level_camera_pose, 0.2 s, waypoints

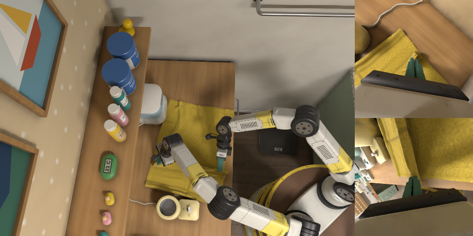R 90 1576 264, -9 77 -63, 19 63 75, 2. L -227 1580 302, -36 92 -16, -39 1 92, 2. Camera 2526, -8 94 32, 100 8 0
R522894316491577437519563575002 L443895325464592484461501592002

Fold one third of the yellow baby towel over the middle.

R523896318492575435518565573000 L444897328463591483459500591000
